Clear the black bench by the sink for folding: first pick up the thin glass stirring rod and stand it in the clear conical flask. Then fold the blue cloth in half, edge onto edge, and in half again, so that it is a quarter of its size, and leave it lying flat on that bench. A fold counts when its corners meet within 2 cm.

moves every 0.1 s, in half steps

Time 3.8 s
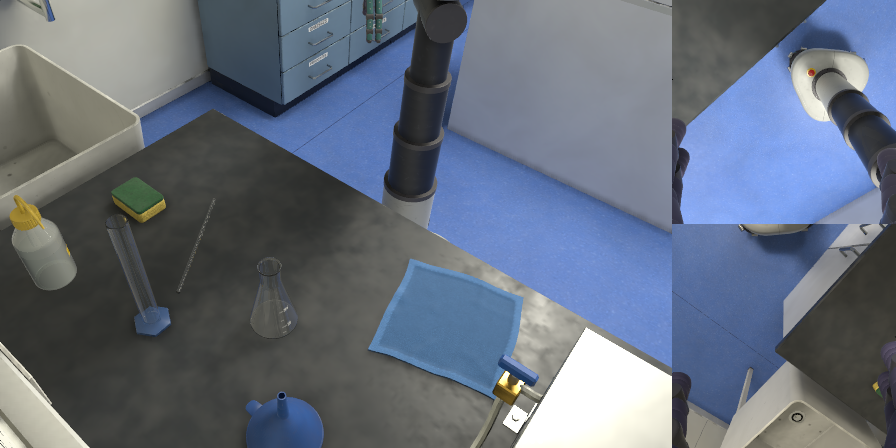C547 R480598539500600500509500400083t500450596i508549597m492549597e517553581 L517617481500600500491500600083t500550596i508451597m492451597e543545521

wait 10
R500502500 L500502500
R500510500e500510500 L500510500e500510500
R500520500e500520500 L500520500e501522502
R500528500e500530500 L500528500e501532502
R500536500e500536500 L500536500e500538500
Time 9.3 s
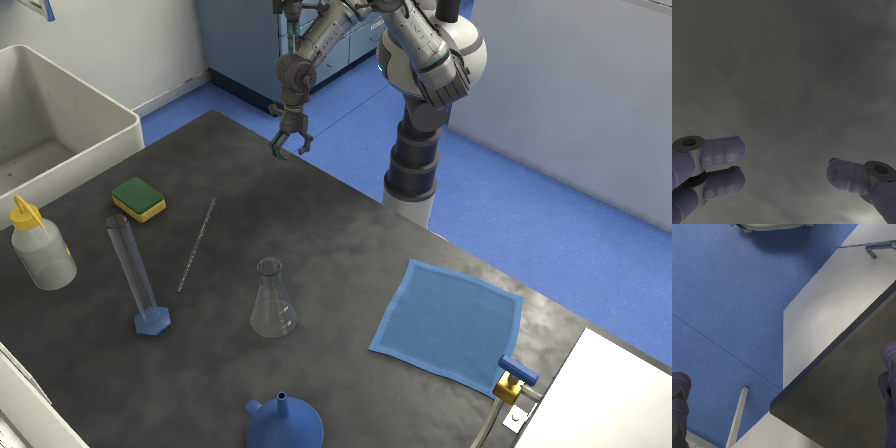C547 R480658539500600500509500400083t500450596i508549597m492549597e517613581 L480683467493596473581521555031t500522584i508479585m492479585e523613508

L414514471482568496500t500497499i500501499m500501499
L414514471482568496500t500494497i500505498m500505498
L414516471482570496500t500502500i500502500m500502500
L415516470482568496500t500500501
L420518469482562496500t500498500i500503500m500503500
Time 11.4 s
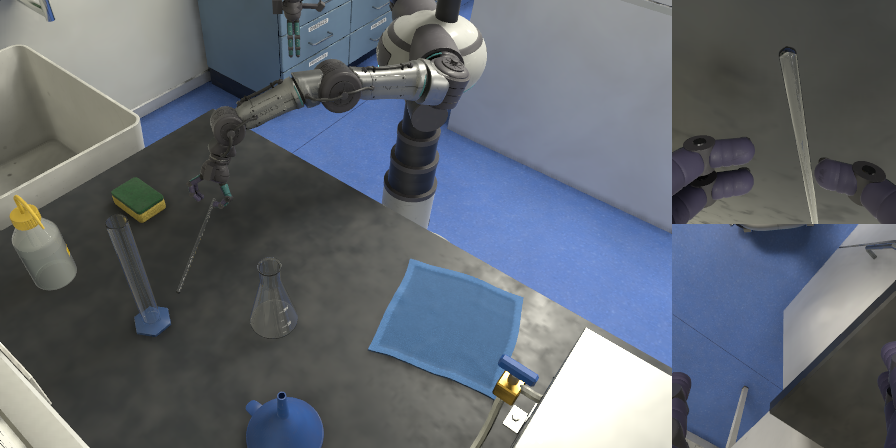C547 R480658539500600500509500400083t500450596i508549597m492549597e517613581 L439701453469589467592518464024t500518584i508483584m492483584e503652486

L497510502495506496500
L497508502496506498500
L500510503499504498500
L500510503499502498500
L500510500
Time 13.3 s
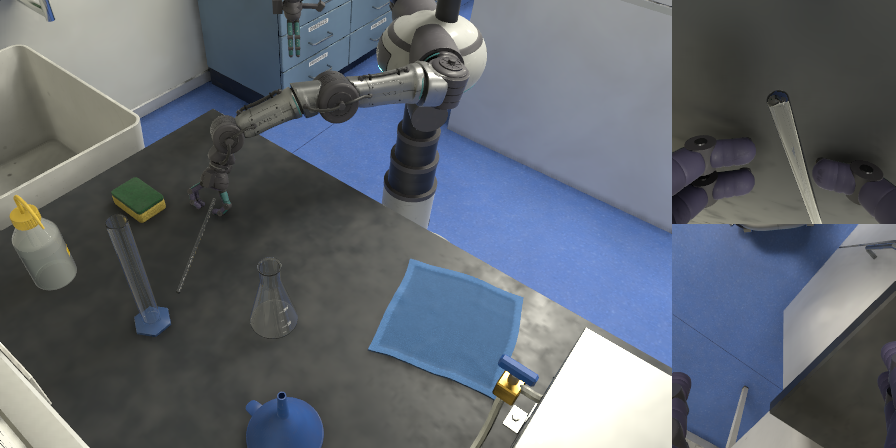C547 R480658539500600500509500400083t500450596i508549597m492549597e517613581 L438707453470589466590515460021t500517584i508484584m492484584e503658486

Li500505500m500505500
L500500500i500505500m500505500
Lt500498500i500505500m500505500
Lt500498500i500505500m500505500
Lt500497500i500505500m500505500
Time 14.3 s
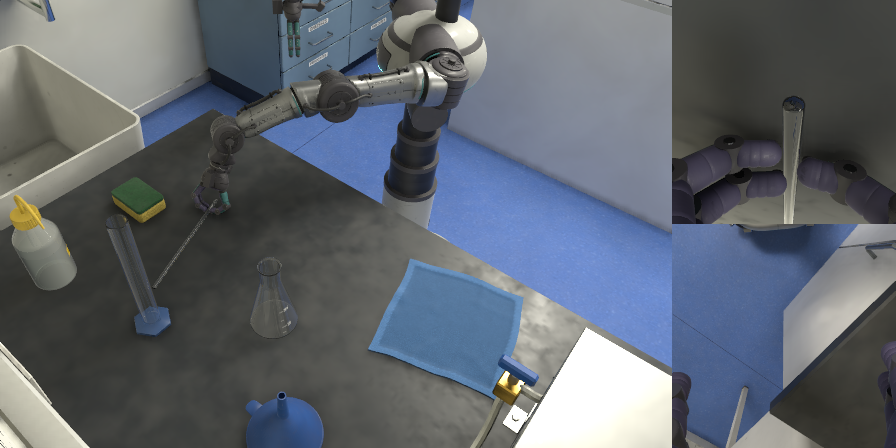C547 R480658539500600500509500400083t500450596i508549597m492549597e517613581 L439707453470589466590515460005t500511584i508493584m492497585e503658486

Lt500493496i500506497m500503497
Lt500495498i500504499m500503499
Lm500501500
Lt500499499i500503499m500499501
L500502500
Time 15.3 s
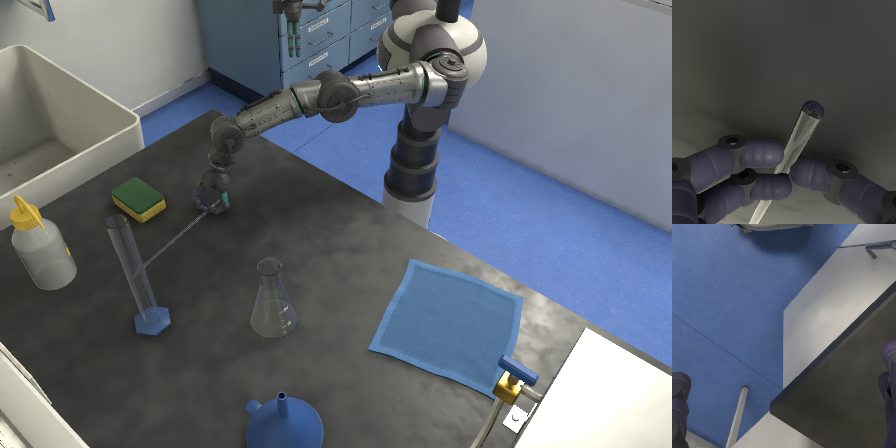C547 R480658539500600500509500400083t500450596i508549597m492549597e517613581 L439707453470589466590515460000t500508584i508494584m492499583e503658486

hold
Lt500494496i500506497m500502499
Li500506498
L504502502
L506500505500498500500
L515500509500492500500
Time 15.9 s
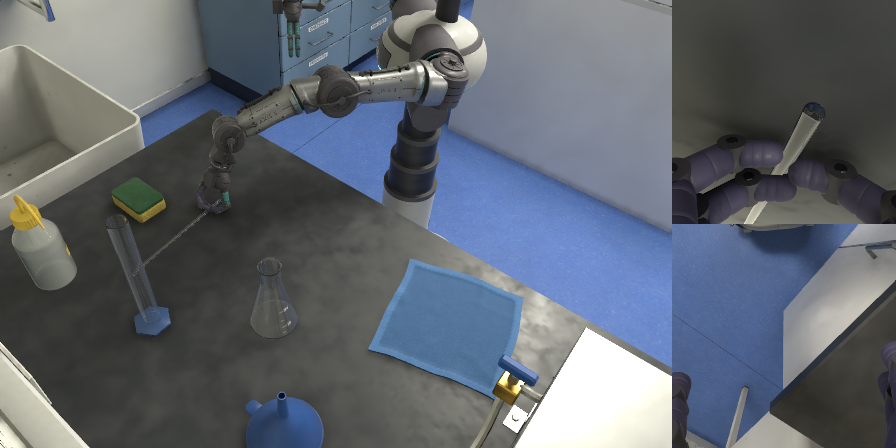C547 R480658539500600500509500400083t500450596i508549597m492549597e517613581 L439707454470589465591515461000t500507584i508494584m492501582e503655486

L524498514500486500500
L534498521500478500500t500495497i500507497m500501500
L541498524500472500500t500497499i500506498m500499501
L545498526500466500500t500498499i500505498
L545498526500464500500
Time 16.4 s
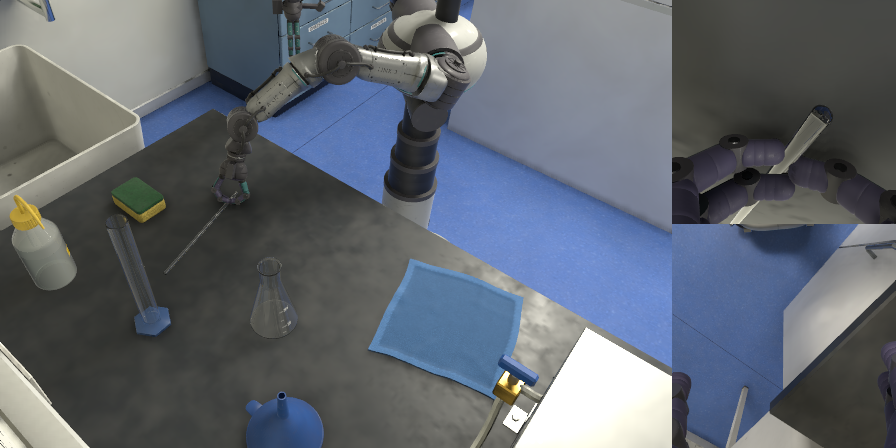C547 R480658539500600500509500400083t500450596i508549597m492549597e517613581 L450707460480589459598515484000t500508584i508495585m492500583e503643495

L545500526500466500500
L544500524500468500500
L539500520500470500500
L532502518500476500500
L523502513500484500500
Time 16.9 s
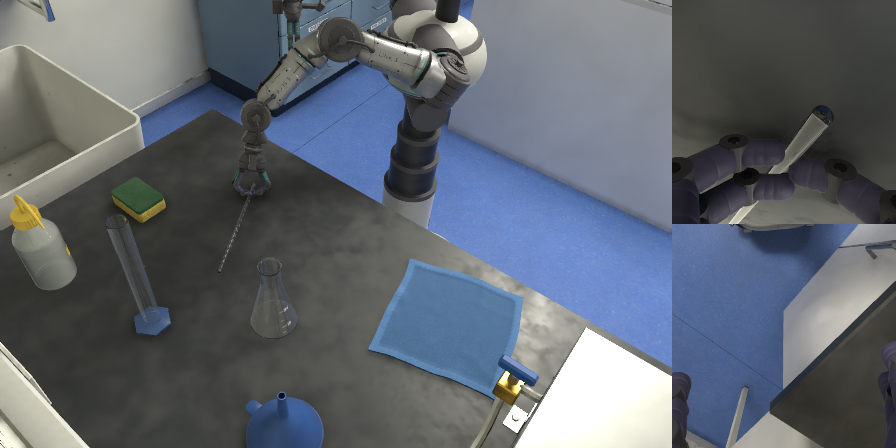C547 R480658539500600500509500400083t500450596i508549597m492549597e517613581 L460707465491589455598515510000t500508584i508495585m492500583e505638505

L513502507502492499500t500497498
L506502505i500505497
L502502503500500500500t500496497
Lt500495497i500506497m500501500
Lt500495496i500507496
Lt500495497i500506497
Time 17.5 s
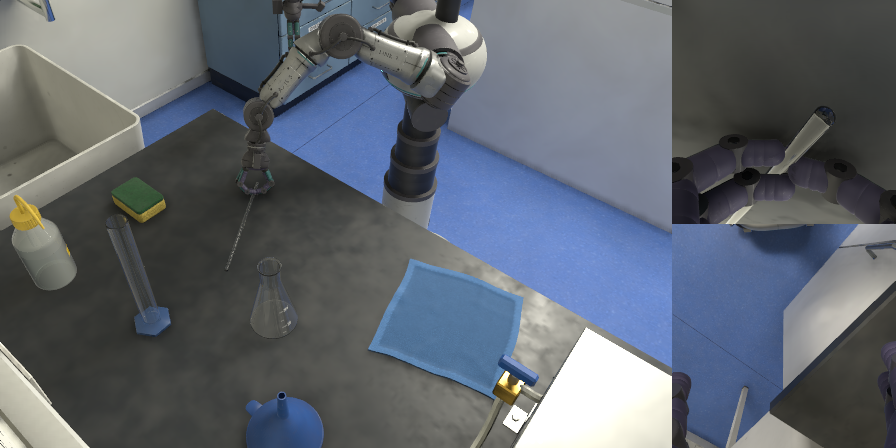C547 R480658539500600500509500400083t500450596i508549597m492549597e517613581 L461707466492589455598515513000t500508584i508495585m492500583e505637507

Lt500498499i500503499
Lt500501500i500500501m500499500
Li500499500
Lt500501500m500498500
Lt500501500i500498500m500498500
Lt500503500i500496500m500497500
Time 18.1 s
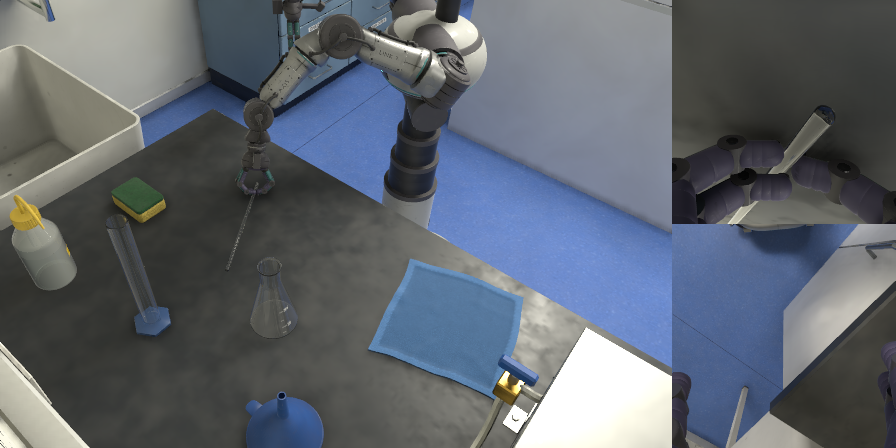C547 R480658539500600500509500400083t500450596i508549597m492549597e517613581 L461707466492589455598515513002t500509584i508494584m492499583e505637507

Lt500507500i500492501m500492501
Lt500511500i500488500m500487501
Lt500512499i500487500m500488501
Lt500511500i500493500m500491501
Li500499500
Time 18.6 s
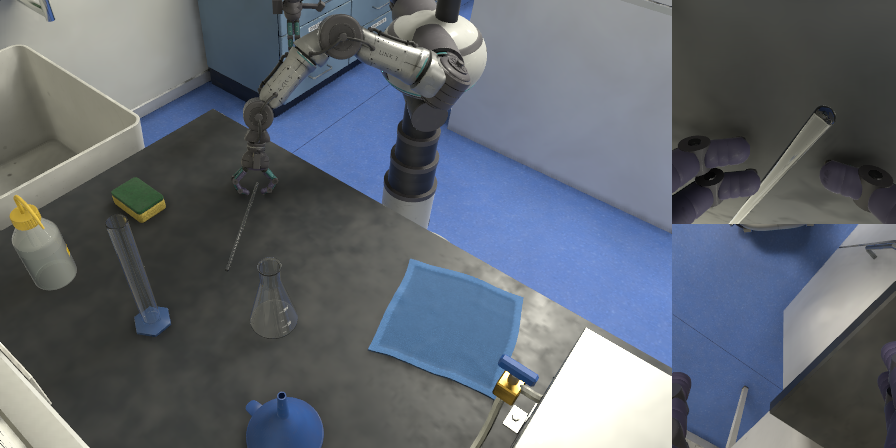C547 R480658539500600500509500400083t500450596i508549597m492549597e517613581 L461707466492589455598515513027t500521582i508481584m492485584e505637507

Lt500505501
hold
Lt500502502i500501500
L500498497502500499500t500501502
L499498496504502499500t500500503
L498500491510508497500t500499502
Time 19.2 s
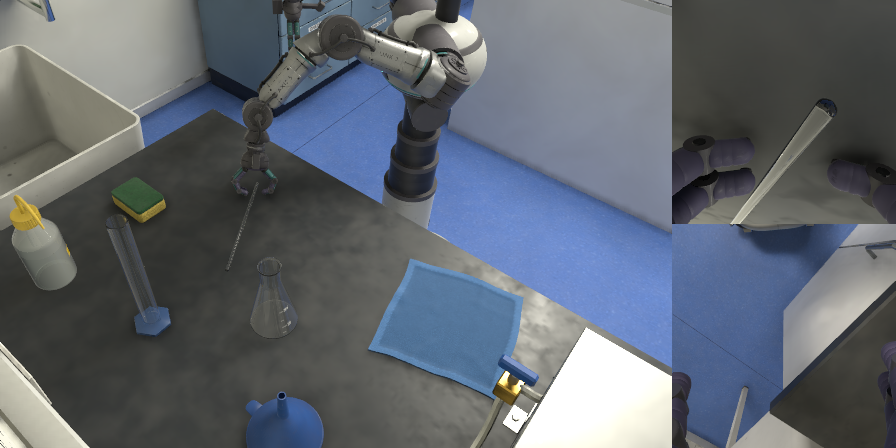C547 R480658539500600500509500400083t500450596i508549597m492549597e517613581 L461707465492590458598514512029t500523584i508483584m492483584e505637505

L496500485516514495500t500497502
L496502478524518492500
L494502477530520489500t500497501
L495502474531522488500
L495502474531522488500t500498500
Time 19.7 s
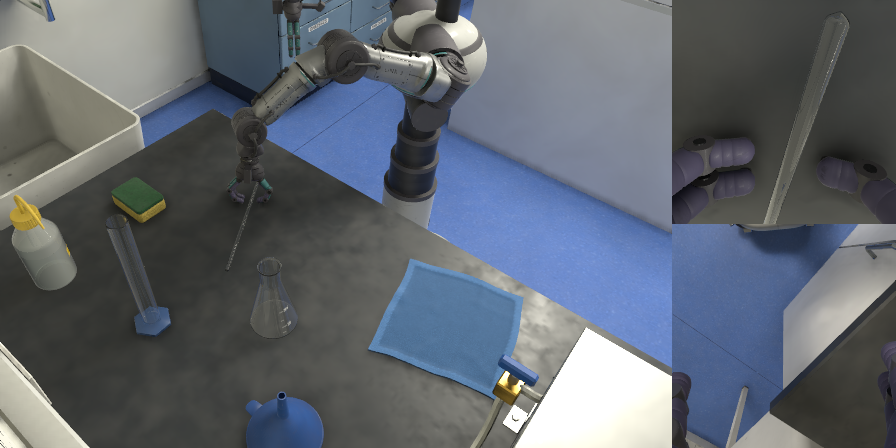C547 R480658539500600500509500400083t500450596i508549597m492549597e517613581 L460707461495598479600505498025t500519585i508483584m492483584e506638489

L497504477528520491500
L498504481524516492500
L499504486518512494500
L500504490510508497500t500501500
L501502494504504499500
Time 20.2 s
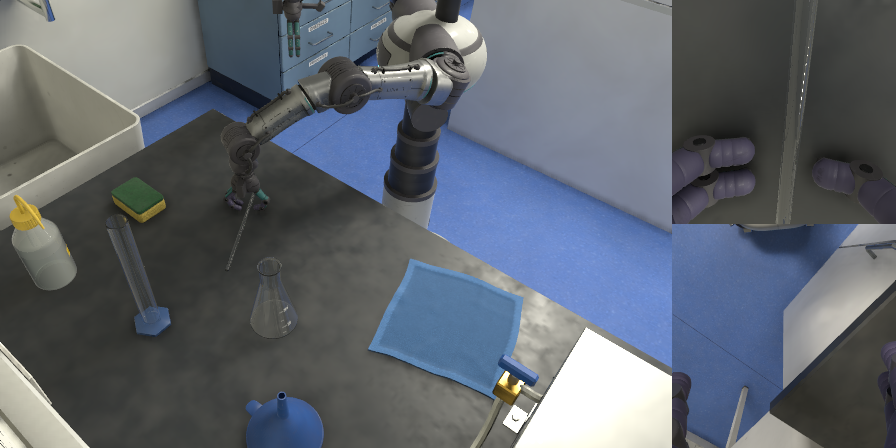C547 R480658539500600500509500400083t500450596i508549597m492549597e517613581 L459708456500600500599500484023t500517584i508483584m492483584e507647479

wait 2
Lt500500501m500501500
Lt500496500i500504500m500504500
hold
L498502501t500496500i500505500m500505500
Lt500497500i500504500m500504500
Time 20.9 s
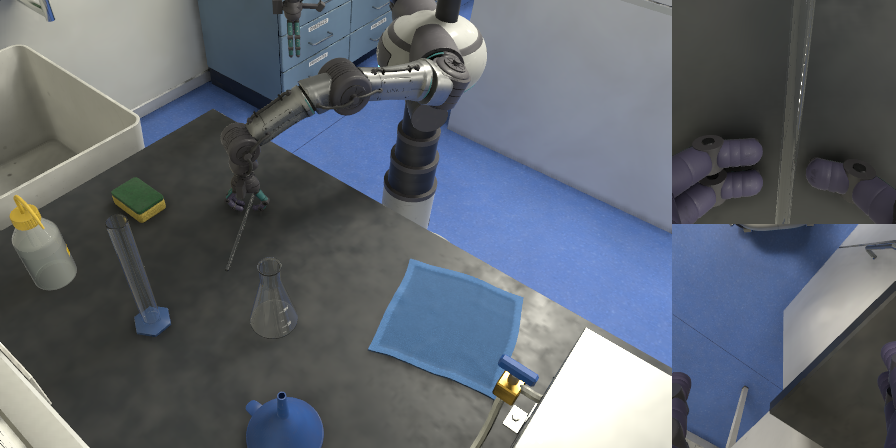C547 R480658539500600500510500400083t500450596i508549597m492549597e517613581 L459708456500600500599500484016t500514584i508486584m492487584e507647478

Li500504501m500504501
Lt500497501i500504501m500504501
Li500504501m500504501
Lt500496500i500505500m500505500
Lt500496500i500505500m500505500
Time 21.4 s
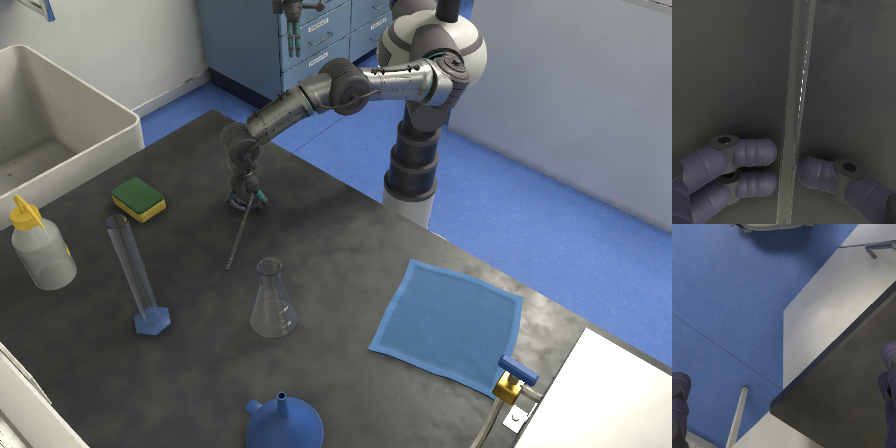C547 R480658539500600500509500400083t500450596i508549597m492549597e517613581 L459708456500600500599500484007t500510584i508492585m492493585e507647478

Lt500496500i500505500m500505500
Lt500501500i500501500m500501500
L500500500t500497497i500502498m500503498
Lt500493495i500505496m500506496
Lt500489492i500508494m500508494
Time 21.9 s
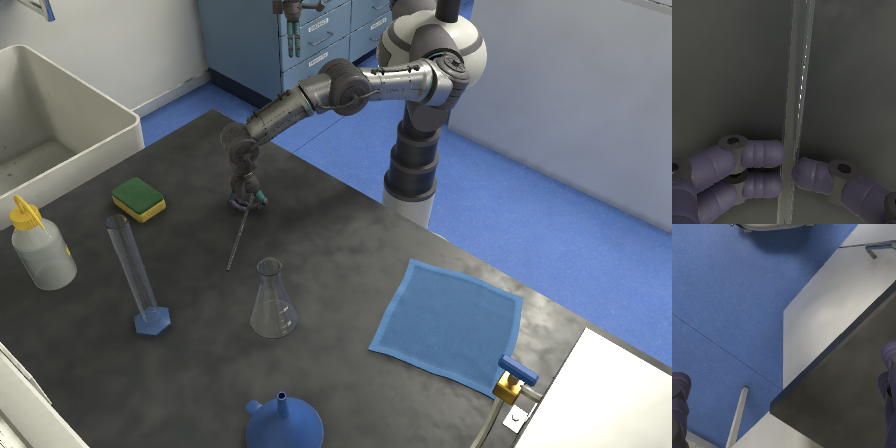C547 R480658539500600500509500400083t500450596i508549597m492549597e517613581 L459708456500600500599500484002t500508583i508495584m492495584e507648478

L501500502t500491494
Lt500490494i500508496m500509495
hold
hold
L500498500i500508495
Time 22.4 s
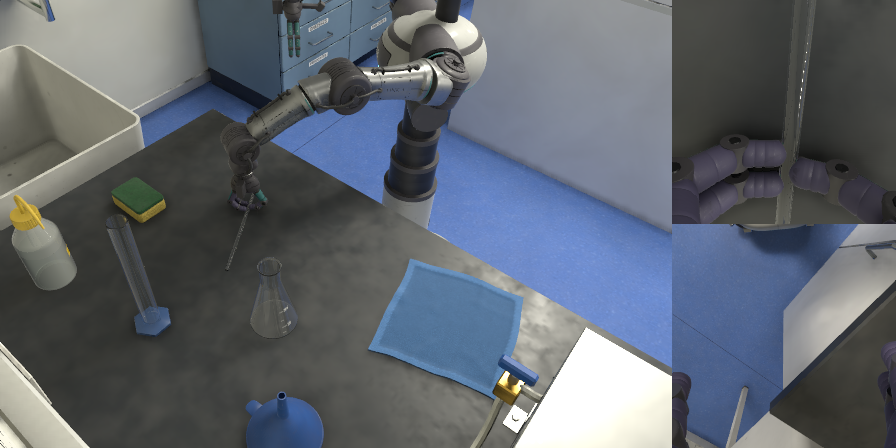C547 R480658539500600500509500400083t500450596i508549597m492549597e517613581 L459708456500600500599500484001t500508583i508495584m492496584e507647478

L500494500
L502486499501498502500
L503476498504494505500
L505462494507490509500
L506450488509484515500
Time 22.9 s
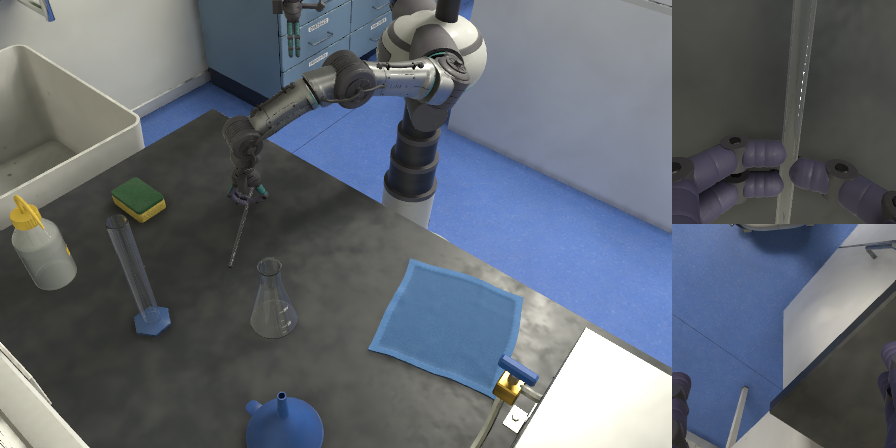C547 R480658539500600500509500400083t500450596i508549597m492549597e517613581 L460702455495600504599505490001t500508584i508495584m492496585e509643477

L509438483513478520500
L513430477516472523500
L516428475517470528500
L516428472518468529500
L517432466519468528500
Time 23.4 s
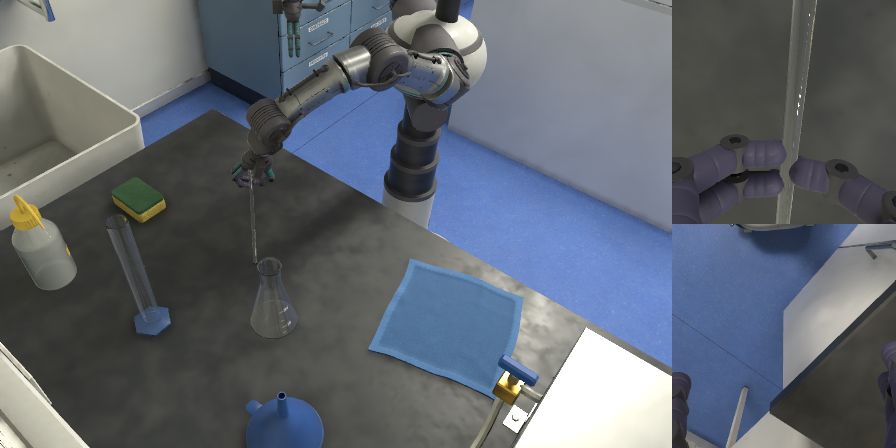C547 R480658539500600500509500400083t500450596i508549597m492549597e517613581 L463683449469594513594528519001t500508584i508495584m492496585e521628470

L519436462519468528500
L520440461518468529500
L520440461518468529500
L520440461518468529500
L519440460518468529500
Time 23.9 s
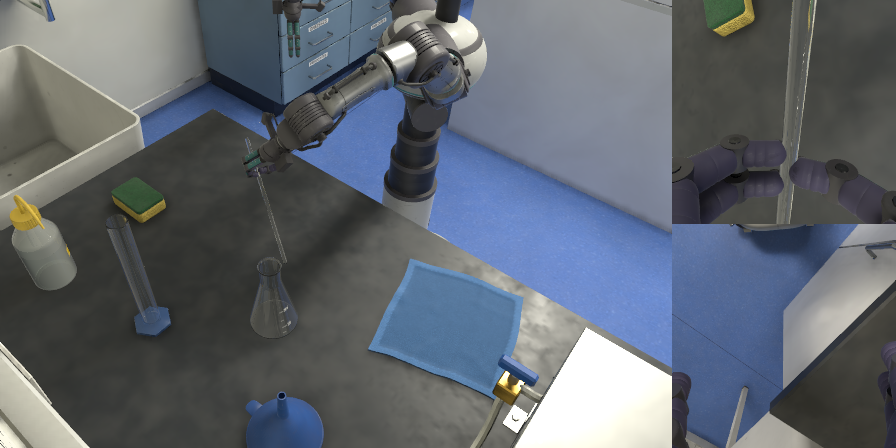C547 R480658539500600500509500400083t500450596i508549597m492549597e517613581 L468666438440579515573546551001t500508584i508495584m492496585e537622463

L520440461518468529500
L519440462519468531500
L519440462518468529500m500509493
L520440461519468528500
L519442462519470528500e523484510
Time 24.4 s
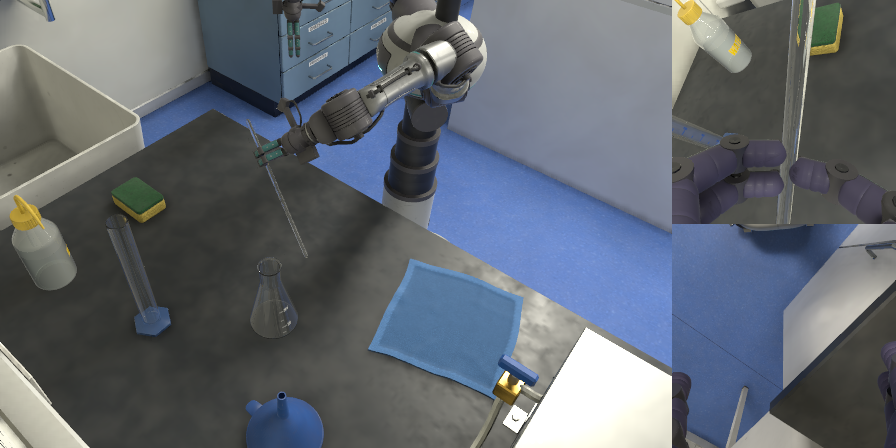C547 R480658539500600500509500400083t500450596i508549597m492549597e517613581 L473650427418557506540550577001t500508584i508495584m492496585e550620460

L519442462518468529500e504474525
L518440461518468529500e498472530
L519438462518468529500e497478525
L518440461518468529500e499482521
L516442462519468531500e499488516
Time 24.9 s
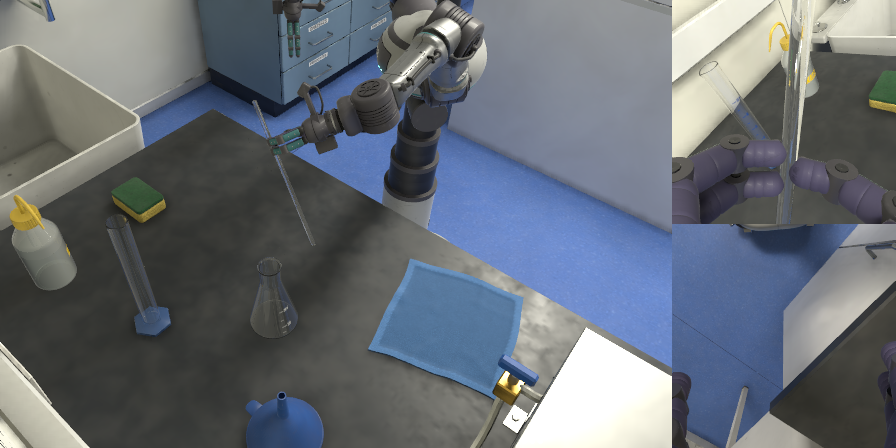C547 R480658539500600500509500400083t500450596i508549597m492549597e517613581 L477635418407536489506543590001t500508584i508495584m492496585e550614466

L514448459519468531500e499494508
L510456451518468529500e492500503
L504468444518468529500e480508498
L499478440518468529500e473516491
L492488435519468528500e468526482
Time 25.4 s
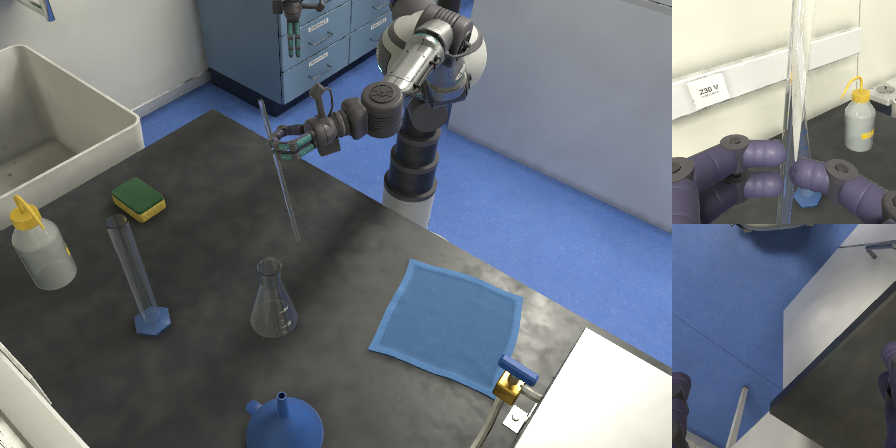C547 R480658539500600500509500400083t500450596i508549597m492549597e517613581 L479624402408512462465521591001t500508584i508495584m492496585e547615466

L488494433519468528500e469534473
L489498440515472526500e473536472
L492498451512478521500e479534476
L496498465508484514500
L497500477506490508500
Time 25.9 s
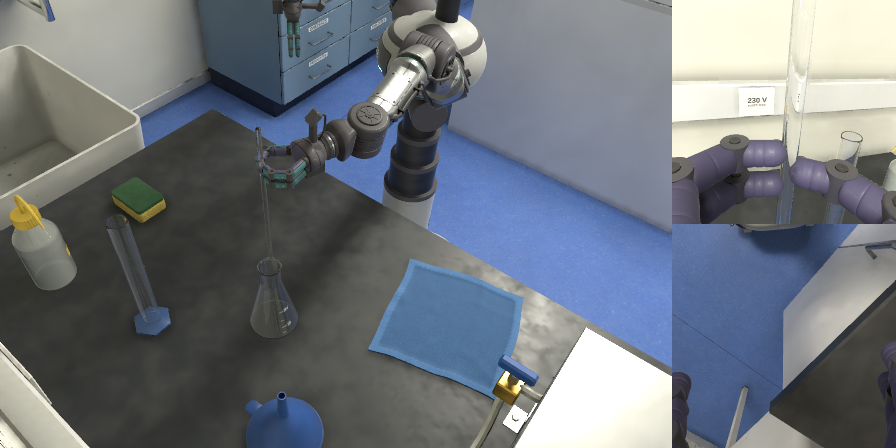C547 R480658539500600500509500400083t500450596i508549597m492549597e517613581 L477624388417501445445501583001t500508584i508495584m492496585e540623460

L499498488504496505500
hold
hold
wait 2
L502504499
L502512499498498501500
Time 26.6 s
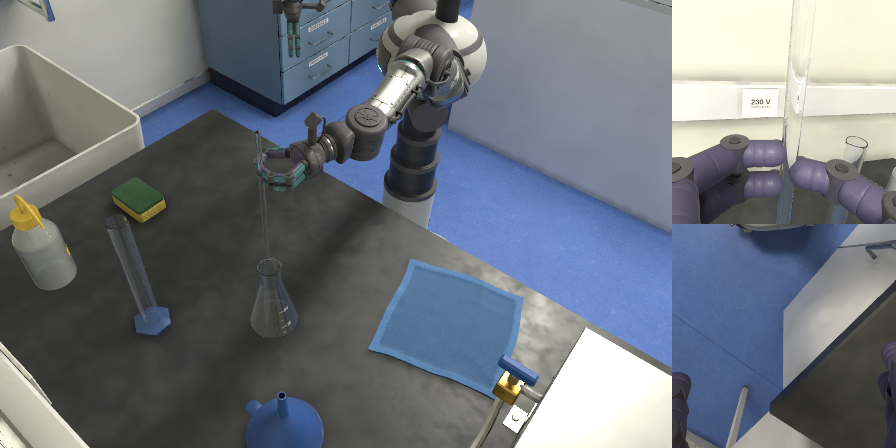C547 R480658539500600500509500400083t500450596i508549597m492549597e517613581 L477624387417501444444500583001t500508584i508495584m492496585e539625459

L503522500
L503534500
L503548498
L502562499
L500572500
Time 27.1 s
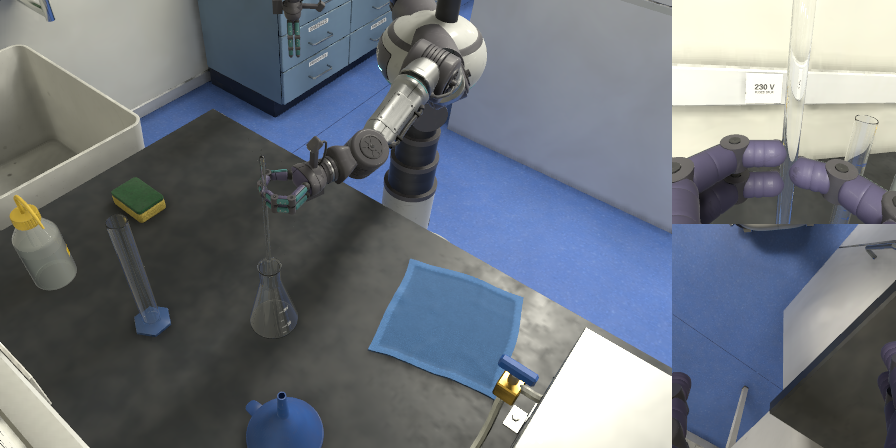C547 R480658539500600500509500400083t500450596i508549597m492549597e517613581 L477635386418500443443500582001t500508584i508495584m492496585e542626457

L500578500
L500582500e489524489
L501580502e486528488
L501566502e489528489
L500552500
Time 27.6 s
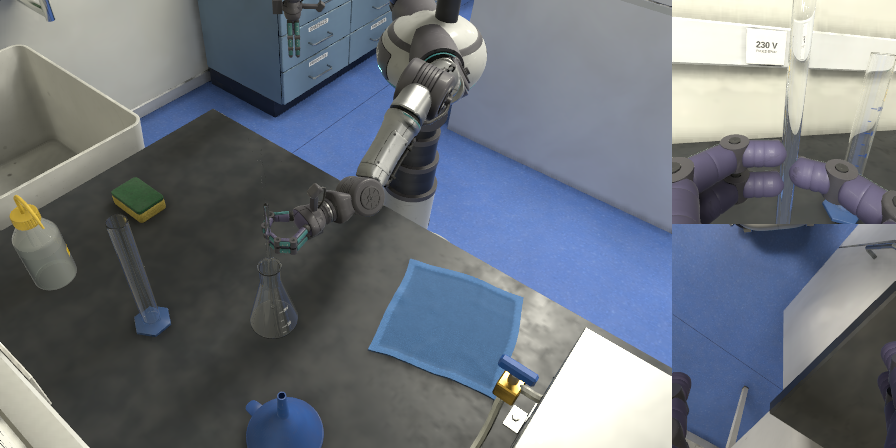C547 R480658539500600500509500400083t500450596i508549597m492549597e517613581 L477655386418500443443500582001t500508584i508495584m492496585e540633454

L500534500
L500520500
L501508502
hold
hold
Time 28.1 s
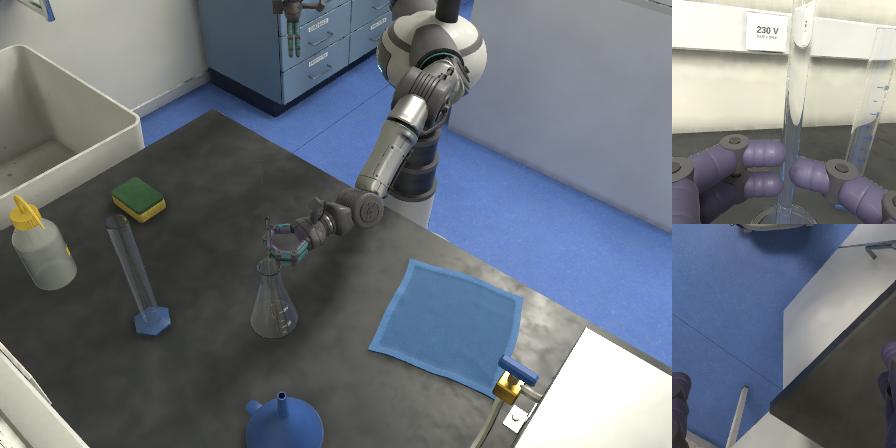C547 R480658539500600500509500400083t500450596i508549597m492549597e517613581 L477661386418500443443500582001t500508584i508495584m492496585e539636453

hold
L500502500
L500506500
L500508500
L500508500
L500510500
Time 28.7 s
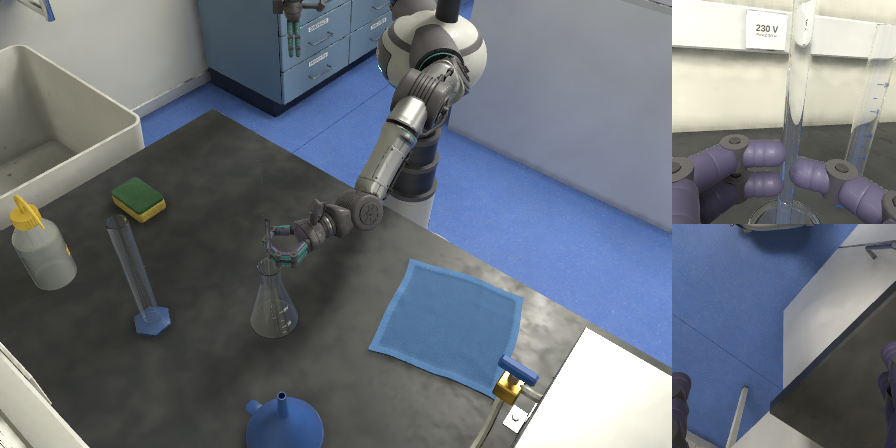C547 R480658539500600500509500400083t500450596i508549597m492549597e517613581 L477662386418499443443500582001t500508584i508495584m492496585e539636452

L500500500500500500500
hold
hold
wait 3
Lt500491494
Lt500493498i500506498m500508496
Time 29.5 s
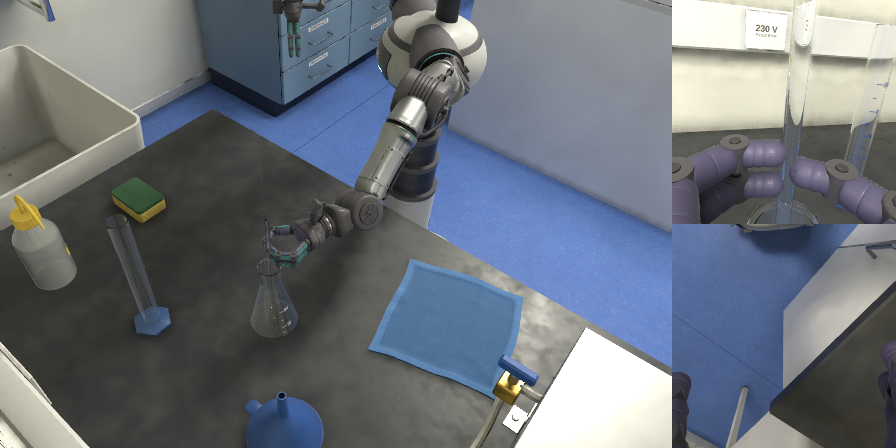C547 R480658539500600500509500400083t500450596i508549597m492549597e517613581 L477662387418499443443500582001t500508584i508495584m492496585e539636452

Lt500505509i500494509m500496508
Lt500522515i500473515m500474515
Lt500536511i500460511m500465512
Lt500535504i500463503m500462504
Lm500476498
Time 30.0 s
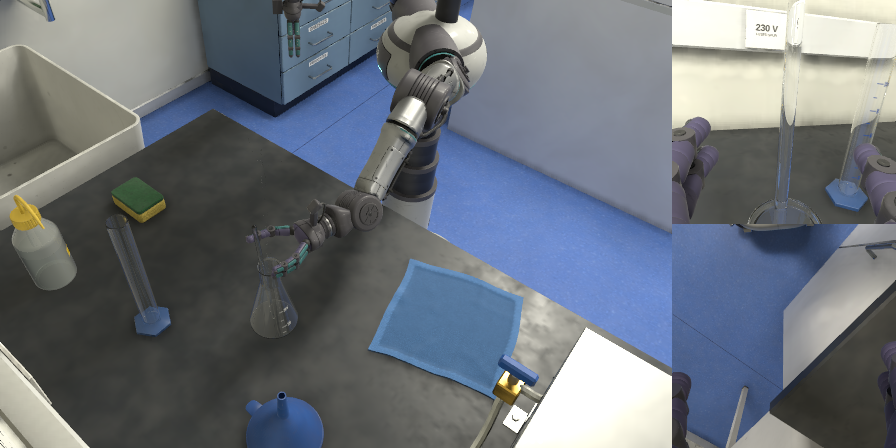C547 R480658539500600500509500400083t500450596i508549597m492549597e517613581 L477662386418499443443500582074t500544598i508457599m492459599e539636452

Lt500511497m500487497
hold
Lt500501499m500498499
L505498504t500496500i500503500m500503500
L512498506t500493500i500507500m500507500
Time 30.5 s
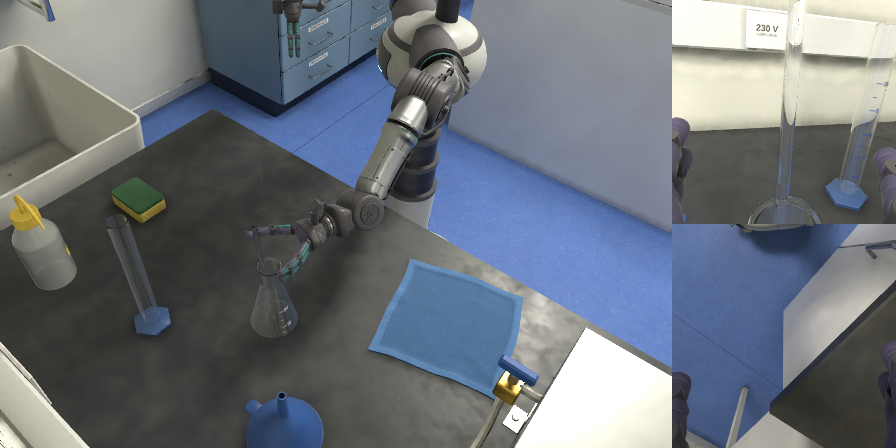C547 R480658539500600500509500400083t500450596i508549597m492549597e517613581 L478662387418499443443500582082t500547596i508453597m492453597e539636452

L521498514t500490500i500510500m500510500
L530496522502502499500t500490499i500510499m500510499
L544496527t500491499i500510499m500510499
L558498529502498496500t500493500i500510500m500510500
L568502523508494491500t500495500i500510500m500511500e512454529
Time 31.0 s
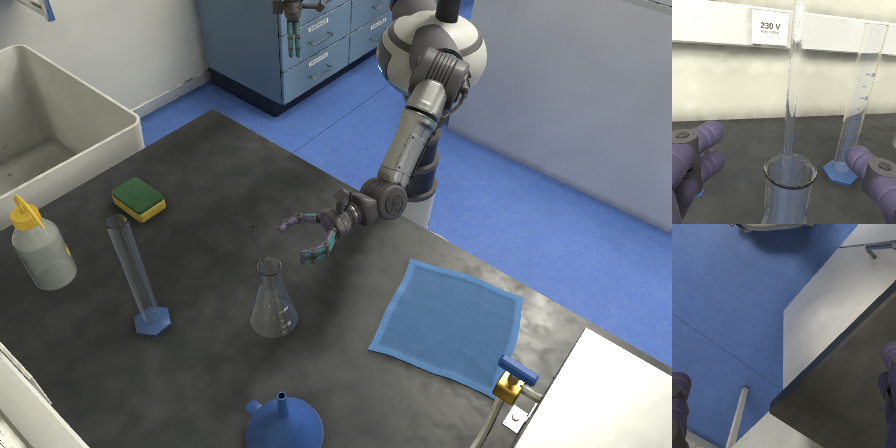C547 R480658539500600500509500400083t500450596i508549597m492549597e517613581 L489661393418502443443500582053t500534596i508469597m492469597e546628455

L578508513513492487500t500495500i500511500m500511500e496458534
L587514501518488481500t500495500i500505500m500505500e485466532
L595520489526484475500t500493500i500505500m500505500e478478527
L602524481529482472500t500492500e472492519
L604526477529480469500t500499500i500505499m500505499e483500508
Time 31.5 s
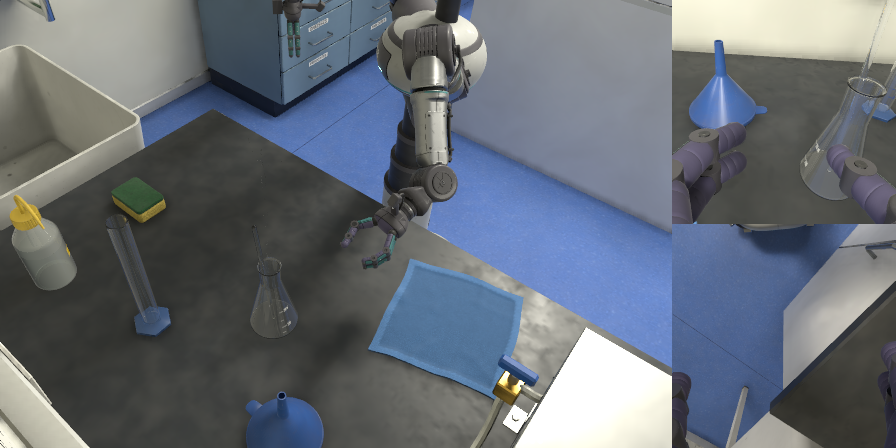C547 R480658539500600500509500400083t500450596i508549597m492549597e517613581 L515667391430532436432496573035t500525596i508478597m492478597e542620462

L604526474531480468500t500501500i500501500m500501500e502504496
L606528473532478470500t500497500e510510487
L604528474532478470500t500492499i500504500m500504500e510518480
L604528474531480468500t500499500i500499500m500499500e508526474
L604528474531480468500t500499500i500499500m500499500e510536467
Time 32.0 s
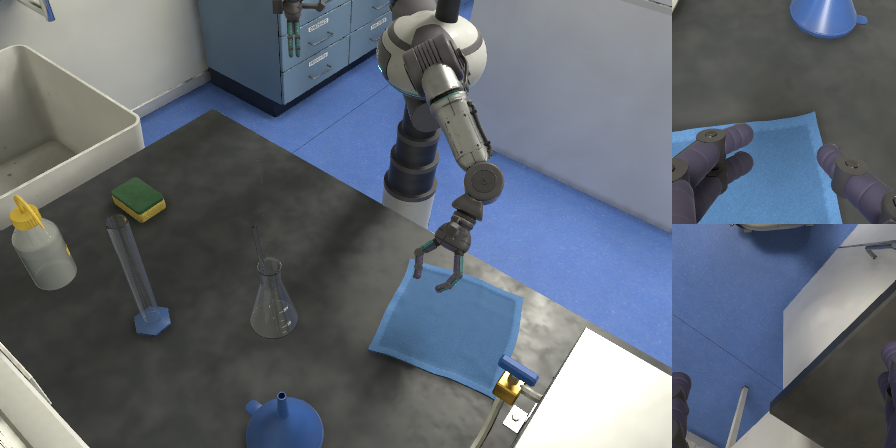C547 R480658539500600500509500400083t500450596i508549597m492549597e517613581 L544675384456567440419499558030t500522596i508480597m492480597e543624458

L604528474531478468500t500501500e515546461
L603530476532480470500e524556459
L600530475531480471500e540560456
L588534477528482473500
L572538482523486477500
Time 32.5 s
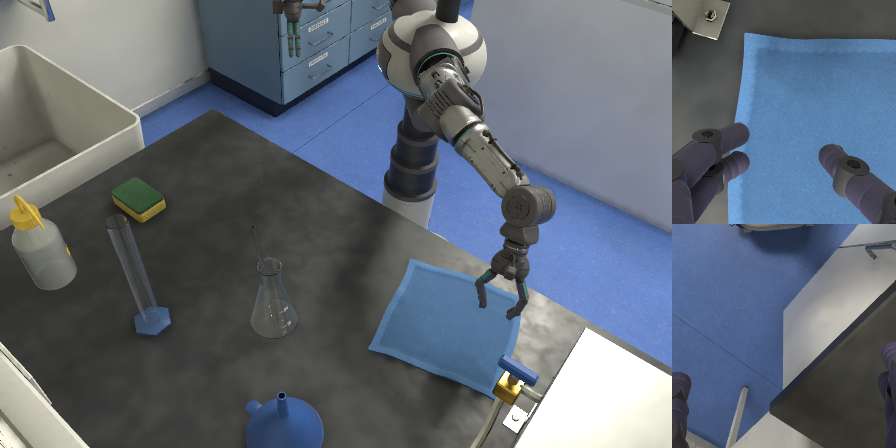C547 R480658539500600500509500400083t500450596i508549597m492549597e517613581 L568683378485588455411507545032t500522596i508479597m492479597e552639448

L550544486516490485500
L531548491510494490500
L516548495506496495500
L506542498
L500532500
